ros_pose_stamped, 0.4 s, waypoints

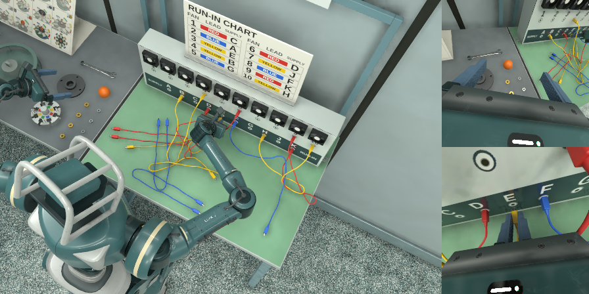R 636 -134 59, 71 1 -71, 1 -100 0, 11. L 415 413 211, 75 -39 -53, -46 -89 0, 110. Base. Camera -130 -476 1593, 39 16 -90, 47 -88 4
right_pose: {position: {x: 0.6360, y: -0.1338, z: 0.0591}, orientation: {x: -0.924, y: -0.003, z: -0.382, w: 0.002}}
right_gripper: {position: 0.0107}
left_pose: {position: {x: 0.4154, y: 0.4127, z: 0.2107}, orientation: {x: 0.851, y: -0.205, z: 0.470, w: 0.115}}
left_gripper: {position: 0.1100}
base: {forward: 0.0000, left: 0.0000, turn_left: 0.000}

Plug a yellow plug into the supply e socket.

right_pose: {position: {x: 0.6523, y: -0.1342, z: 0.0598}, orientation: {x: -0.924, y: -0.004, z: -0.382, w: 0.002}}
right_gripper: {position: 0.0000}
left_pose: {position: {x: 0.4157, y: 0.4128, z: 0.2104}, orientation: {x: 0.851, y: -0.205, z: 0.470, w: 0.115}}
base: {forward: -0.0002, left: 0.0000, turn_left: 0.000}
